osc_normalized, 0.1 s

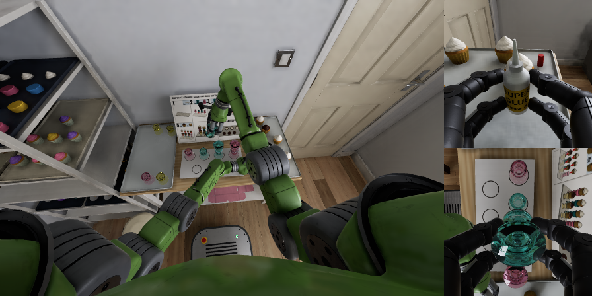R 572 -4 263, 0 31 -95, 100 0 0, 27, tips 18 -22 146, 18 21 146, -18 22 146, -18 -20 146. L 457 -255 66, 13 -96 -25, -99 -12 -6, 22, tips 19 17 147, 18 -21 146, -18 -20 147, -18 20 147. Base. Camera 104 -7 807, 54 -5 -84, -9 -100 0

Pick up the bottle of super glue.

[0.000, 0.000, 0.000, 0.000, 0.000, 0.000, 0.80, 0.003, 0.007, -0.006, 0.000, 0.000, 0.000, 0.000, -0.007, -0.006, 0.000, -0.009, 0.010, -0.001, 0.016, 0.031, 0.021, -0.091, -0.021, 0.89, 0.000, 0.000, 0.000, 0.000, 0.000, 0.000, 0.000, 0.000, 0.000, 0.000, 0.000, 0.000, 0.000, 0.000, 0.000]
